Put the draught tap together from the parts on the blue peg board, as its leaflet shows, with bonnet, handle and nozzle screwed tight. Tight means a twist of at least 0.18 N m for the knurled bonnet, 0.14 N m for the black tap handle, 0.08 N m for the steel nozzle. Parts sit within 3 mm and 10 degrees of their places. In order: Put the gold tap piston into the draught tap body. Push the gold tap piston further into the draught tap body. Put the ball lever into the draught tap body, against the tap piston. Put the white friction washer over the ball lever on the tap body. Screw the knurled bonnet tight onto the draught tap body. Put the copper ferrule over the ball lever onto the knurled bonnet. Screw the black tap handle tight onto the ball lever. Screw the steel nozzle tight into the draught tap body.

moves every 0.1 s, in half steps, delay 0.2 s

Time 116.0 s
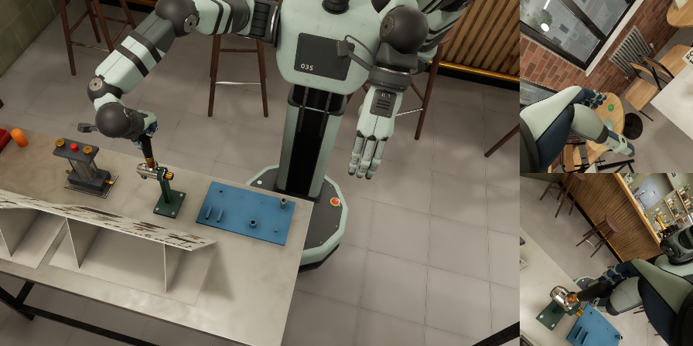C555 R434708418501600499527501596026t513519604i520557606m505557606r492534555e458641451 L546643364500600500527500596081t513510603i518411604m503411605r489410602e594612440

R502498504500580500500t501512497i498495498m500491497r500500498
R503498503500600500500t502518495i498492497m500488496
R505498502498608501500t502519495i498490497m500488496r500500498
R505496502498608501500t502517495r500500498
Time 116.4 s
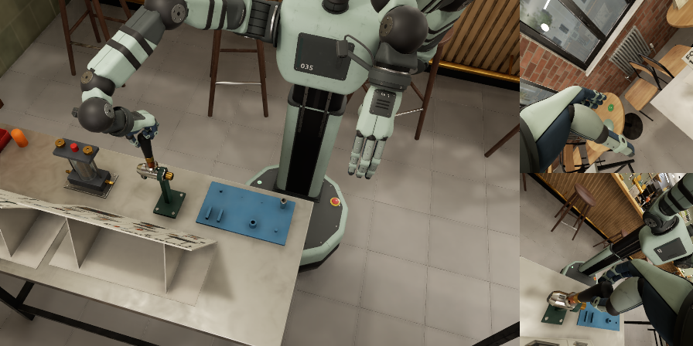C555 R434708418500600500568500573023t512521604i520555605m505558606r492534554e452642457 L546643364500600500527500596081t513510603i518411604m503411605r489410602e594612440

R505496502500608500500t501517495r500500498
R504498500500610500500r500500498
R504498500500610500500i499491497r500500498
R503498501498608501500
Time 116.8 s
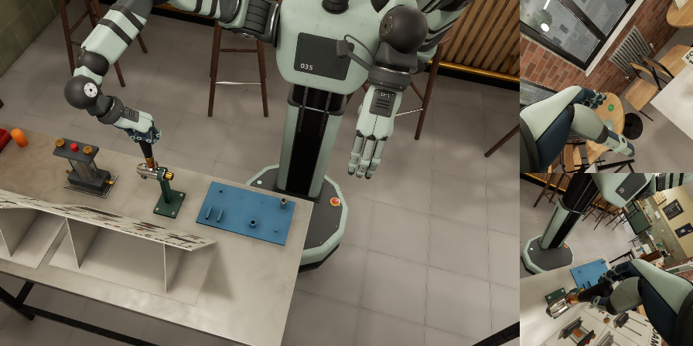C555 R434709418500600500600500500022t513521604i520555605m506557606r492534552e444637472 L546643364500600500527500596081t513510603i518411604m503411605r489410602e594612440

R503498501498608501500r500500498
R503498501501608502500
R503498501500608500500
R503498501500608500500m499488495r500501498e550448519
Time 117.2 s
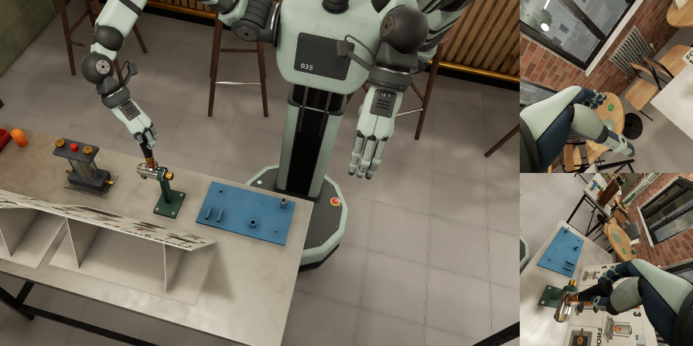C555 R434709418500600500569500427022t513521604i520555605m506557606r492534549e443630491 L546643364500600500526500596081t513510603i518411604m503411605r489410602e594612440

R503498501501610502500e577434481
R503498501501610502500e599432447
R501498502500610500500e608444428
R501498502500608500500r500501499
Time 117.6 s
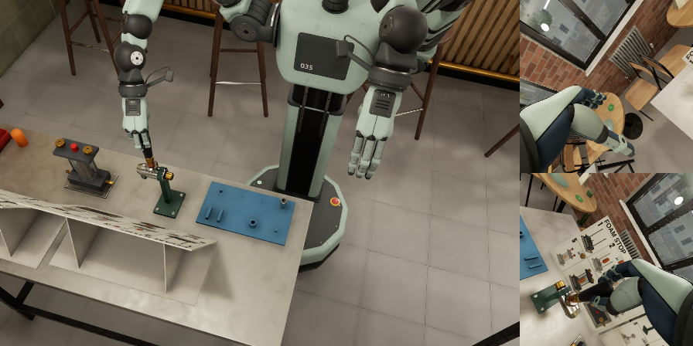C555 R434709418500600501494501400022t513522604i520555605m505557606r492535547e454619496 L546643363500600500526500596081t513510603i518411604m503411605r489410602e594612440

R503498503501608502500
R502498504501610502500
R503498503501610502500
R503498503501610502500
